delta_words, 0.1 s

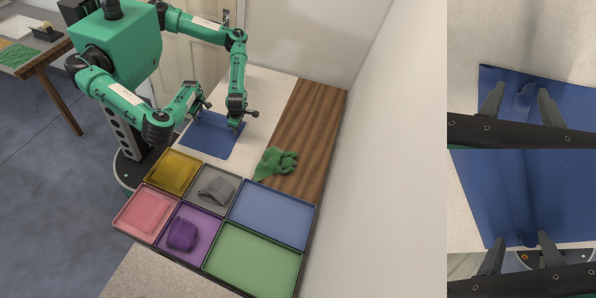R -130 979 987, 8 98 17, -41 19 -89, 50. L 70 978 896, 8 98 18, -41 19 -89, 50. Base. Camera 1013, 0 79 61, 100 0 0

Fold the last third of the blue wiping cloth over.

R down 3 near 1 tipnear 8 tipleft 4 L down 4 tipnear 8 tipleft 4 B500500500
